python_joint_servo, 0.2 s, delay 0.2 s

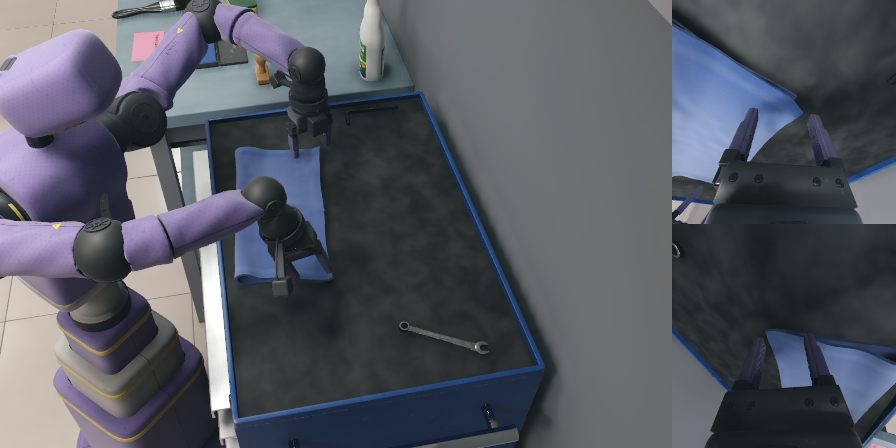R joints 110 -13 -101 56 -80 70 -62, 426 149 40, 26 21 -94, -72 -61 -33, 44. L joints 40 111 -37 109 106 -84 -19, 247 398 36, 0 0 -100, 42 91 0, 58. Torso joints 341. Camera 856 -389 906, -39 55 -74, 83 56 -1
right.servo_j([1.921, -0.220, -1.759, 0.979, -1.398, 1.214, -1.077])
right.gripper.move(0.044)
left.servo_j([0.699, 1.935, -0.641, 1.900, 1.852, -1.470, -0.328])
left.gripper.move(0.058)
torso.move(0.341)

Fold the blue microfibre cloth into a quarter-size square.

right.servo_j([1.973, -0.165, -1.689, 0.964, -1.362, 1.263, -1.310])
left.servo_j([0.792, 1.998, -0.564, 1.927, 1.923, -1.602, -0.541])
